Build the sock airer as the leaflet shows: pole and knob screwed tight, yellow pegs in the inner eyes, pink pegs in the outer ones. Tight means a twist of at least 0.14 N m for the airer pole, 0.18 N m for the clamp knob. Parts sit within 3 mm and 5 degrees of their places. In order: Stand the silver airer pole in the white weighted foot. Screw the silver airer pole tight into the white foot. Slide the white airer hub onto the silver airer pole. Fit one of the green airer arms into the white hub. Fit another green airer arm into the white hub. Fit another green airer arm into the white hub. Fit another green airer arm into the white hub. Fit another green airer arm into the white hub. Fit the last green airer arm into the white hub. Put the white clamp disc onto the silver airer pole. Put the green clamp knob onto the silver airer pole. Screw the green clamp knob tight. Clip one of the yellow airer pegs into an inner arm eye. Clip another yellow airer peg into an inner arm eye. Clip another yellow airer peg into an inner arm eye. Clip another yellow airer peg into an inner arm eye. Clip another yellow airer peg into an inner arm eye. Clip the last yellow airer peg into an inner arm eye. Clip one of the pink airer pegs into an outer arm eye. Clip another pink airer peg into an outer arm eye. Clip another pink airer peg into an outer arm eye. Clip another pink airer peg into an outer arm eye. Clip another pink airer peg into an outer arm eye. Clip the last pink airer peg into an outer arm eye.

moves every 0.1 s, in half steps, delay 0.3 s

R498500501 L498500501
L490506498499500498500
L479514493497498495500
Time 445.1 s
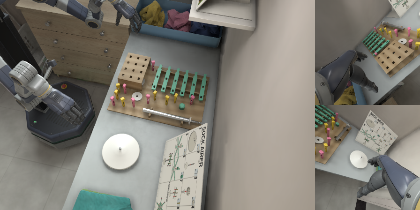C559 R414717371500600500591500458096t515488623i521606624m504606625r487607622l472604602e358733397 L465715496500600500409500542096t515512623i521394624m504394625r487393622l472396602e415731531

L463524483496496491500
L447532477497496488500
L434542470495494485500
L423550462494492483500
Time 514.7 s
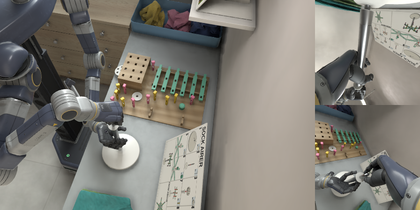C559 R462693350499600500590501543000t511535624i519555626m507544574r490541565l478540559e382678300 L469728350575434494495485599030t515475624i521431625m504431625r487431622l473428609e425732453

Rt503495500i499505500
Rt498497500i502503500
Rt492500500i507500500
Rt489504500i511497500
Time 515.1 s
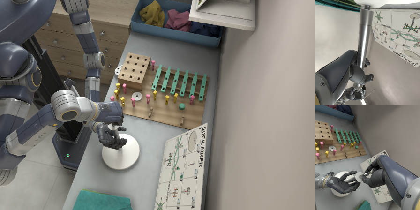C559 R462693350499600500590501543005t516532624i516559626m507544574r490541565l478540559e382678300 L469728350575434494495485599030t515475624i521431625m504431625r487431622l473428609e425732453

Rt490506500i510495500
Rt497507500i504493499
Rt504510499i497490498
Rt509512498i493487496
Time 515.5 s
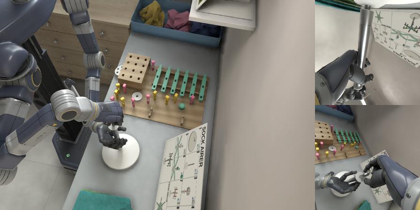C559 R462693350499600500590501543005t507532625i525559626m507544574r490541565l478540559e382678300 L469728350575434494495485599030t515475624i521431625m504431625r487431622l473428609e425732453

Rt511507499i495491497
R499502502i496493497
hold
Rt510507498
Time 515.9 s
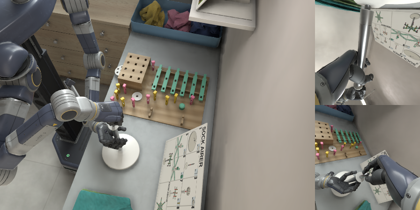C559 R462693350499600500590501543000t506539624i524552626m507544574r490541565l478540559e382678300 L469728350575434494495485599030t515475624i521431625m504431625r487431622l473428609e425732453

Rt511508497i497491496
Rt511509497i497491496
Rt511510497i496490496
hold
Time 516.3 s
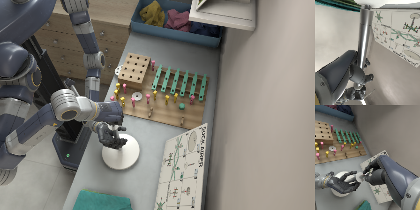C559 R462693350499600500590501543000t507538624i522553626m507544574r490541565l478540559e382678300 L469728350575434494495485599030t515475624i521431625m504431625r487431622l473428609e425732453

Rt511511496
Rt506498500i499501500
Rt505496500i500504500
Rt504495500i499506500
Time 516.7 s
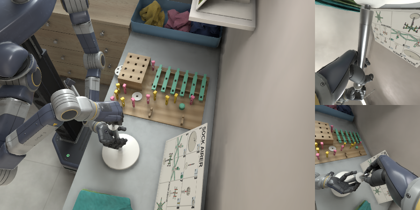C559 R462693350499600500590501543000t511535625i516555626m507544574r490541565l478540559e382678300 L469728350575434494495485599030t515475624i521431625m504431625r487431622l473428609e425732453

Rt500496500i501504500
Rt494499500i505501500
Rt490502500i510497500
Rt489506500i510495500
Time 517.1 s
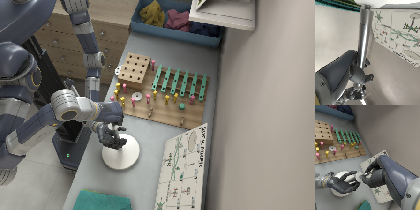C559 R462693350499600500590501543006t516531625i516560626m507544574r490541565l478540559e382678300 L469728350575434494495485599030t515475624i521431625m504431625r487431622l473428609e425732453

Rt494507500i506494500
Rt501509499i499492498
Rt508511499i495489497
Rt510511498i495488496
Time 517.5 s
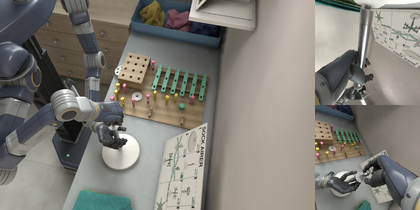C559 R462693350499600500590501543003t505533625i526557626m507544574r490541565l478540559e382678300 L469728350575434494495485599030t515475624i521431625m504431625r487431622l473428609e425732453

Rt510506499i496492497
hold
Rt510507498
Ri497492496
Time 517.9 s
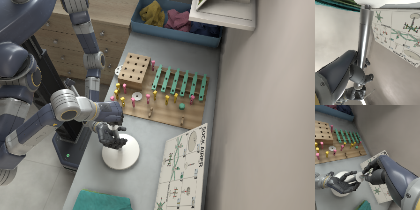C559 R462693350499600500590501543000t507539625i524552626m507544574r490541565l478540559e382678300 L469728350575434494495485599030t515475624i521431625m504431625r487431622l473428609e425732453

Rt511508497i496491496
Rt511509497
Rt512510497i497490496
Rt511511496
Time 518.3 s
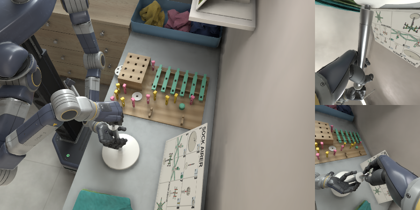C559 R462693350499600500590501543000t507538624i522553626m507544574r490541565l478540559e382678300 L469728350575434494495485599030t515475624i521431625m504431625r487431622l473428609e425732453

hold
Rt506497500i499503500
Rt505494500i499506500
Rt503495500
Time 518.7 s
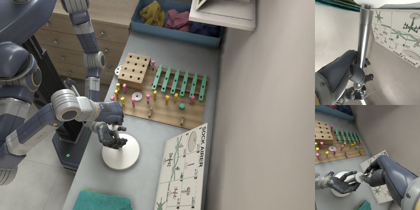C559 R462693350499600500590501543000t511535624i517555626m507544574r490541565l478540559e382678300 L469728350575434494495485599030t515475624i521431625m504431625r487431622l473428609e425732453

Rt496497500i503503500
Rt491501500i508499500
Rt489504500i511496500
Rt492507500i508494500
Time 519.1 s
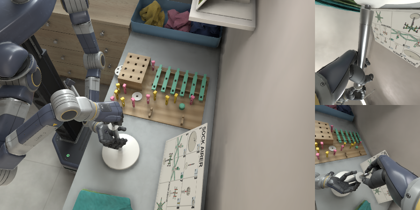C559 R462693350499600500590501543007t516530624i516560626m507544574r490541565l478540559e382678300 L469728350575434494495485599030t515475624i521431625m504431625r487431622l473428609e425732453

Rt498508500i502493499
Rt505510499i496490497
Rt510512498i494488496
Rt511506500i496492498
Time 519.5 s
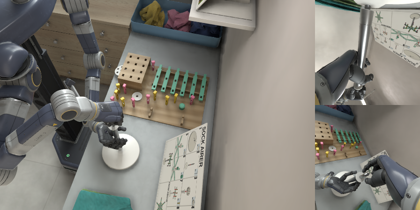C559 R462693350499600500590501543001t504534624i527556626m507544574r490541565l478540559e382678300 L469728350575434494495485599030t515475624i521431625m504431625r487431622l473428609e425732453

Rt510506499
Ri497493497
Rt510507497i496492496
Rt510508497
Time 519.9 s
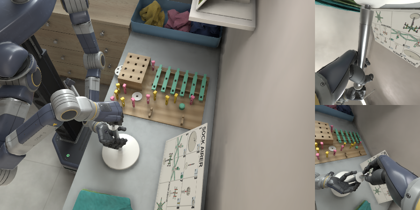C559 R462693350499600500590501543000t507538625i523552626m507544574r490541565l478540559e382678300 L469728350575434494495485599030t515475624i521431625m504431625r487431622l473428609e425732453

Rt511509497i497491496
Rt511510497
Ri498490496
hold
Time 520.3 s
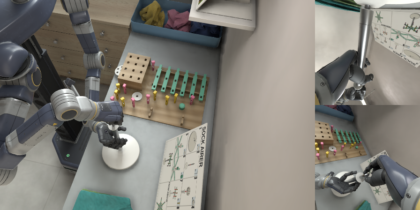C559 R462693350499600500590501543000t508537624i520554626m507544574r490541565l478540559e382678300 L469728350575434494495485599030t515475624i521431625m504431625r487431622l473428609e425732453

Rt507498500i498502500
Rt506495500i499505500
Rt504494500i499506500
Rt499496500i502504500
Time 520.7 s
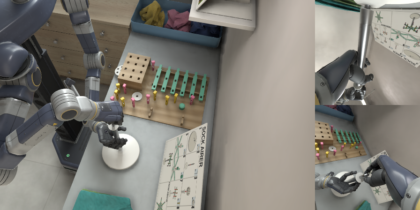C559 R462693350499600500590501543000t511535624i516555626m507544574r490541565l478540559e382678300 L469728350575434494495485599030t515475624i521431625m504431625r487431622l473428609e425732453

Rt493499500i506501500
Rt489504500i510497500
Rt490506500i510495500
Rt495507500i505494500
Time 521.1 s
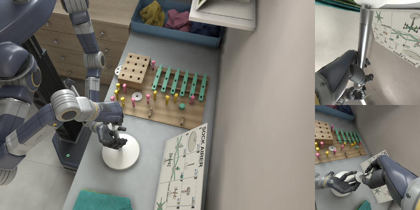C559 R462693350499600500590501543008t515529624i517561626m507544574r490541565l478540559e382678300 L469728350575434494495485599030t515475624i521431625m504431625r487431622l473428609e425732453

Rt503509499i499491498
Rt508511499i494488497
Rt509511498i494488496
Rt510506499i496493497
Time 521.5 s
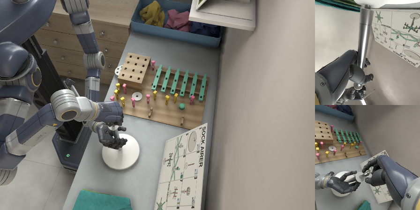C559 R462693350499600500590501543000t504536625i527555626m507544574r490541565l478540559e382678300 L469728350575434494495485599030t515475624i521431625m504431625r487431622l473428609e425732453

Ri497493497
Ri497493497
Rt511508498
Rt511509497i497492496
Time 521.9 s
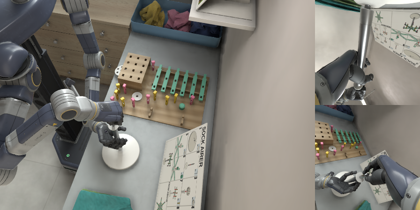C559 R462693350499600500590501543000t507539624i523552625m507544574r490541565l478540559e382678300 L469728350575434494495485599030t515475624i521431625m504431625r487431622l473428609e425732453

Ri497491496
Rt511510496i497490496
Rt511511496
hold
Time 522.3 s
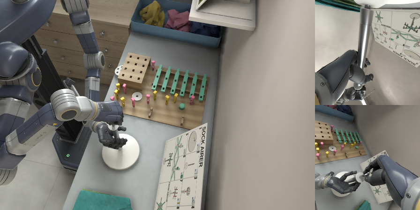C559 R462693350499600500590501543000t508537624i520554626m507544574r490541565l478540559e382678300 L469728350575434494495485599030t515475624i521431625m504431625r487431622l473428609e425732453

Rt506496500i499504500
Rt505494500i499506500
Rt502494500i500506500
R499504502t495497500i504503500
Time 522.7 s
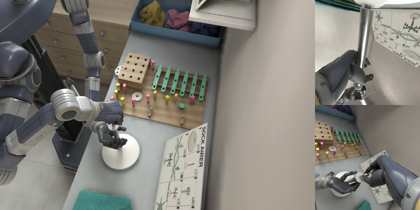C559 R462693350499600500590501543000t512535624i516555626m507544574r490541565l478540559e382678300 L469728350575434494495485599030t515475624i521431625m504431625r487431622l473428609e425732453

Rt490502500i509499500
Rt488505500i510495500
Rt493507500i507494500
Rt500508500i501492499
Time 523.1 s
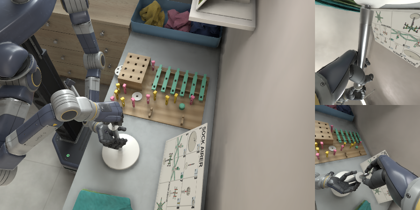C559 R462693350499600500590501543008t513529624i518561626m507544574r490541565l478540559e382678300 L469728350575434494495485599030t515475624i521431625m504431625r487431622l473428609e425732453

Rt507511499i496489497
Rt510512498i494487496
Rt510506499i496492497
Rt510506499
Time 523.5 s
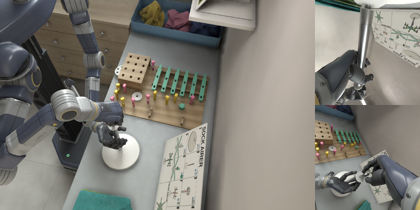C559 R462693350499600500590501543000t505538624i526553625m507544574r490541565l478540559e382678300 L469728350575434494495485599030t515475624i521431625m504431625r487431622l473428609e425732453

Ri497493497
Rt510507498i496492497
Rt511508497i496492496
Rt511509497
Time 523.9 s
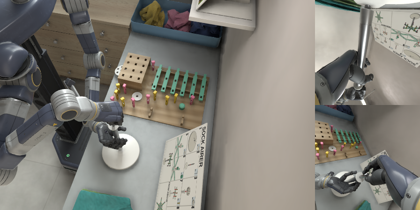C559 R462693350499600500590501543000t507538624i524552625m507544574r490541565l478540559e382678300 L469728350575434494495485599030t515475624i521431625m504431625r487431622l473428609e425732453

Rt511510497i497490496
Rt511511496
hold
Rt506498500i499502500
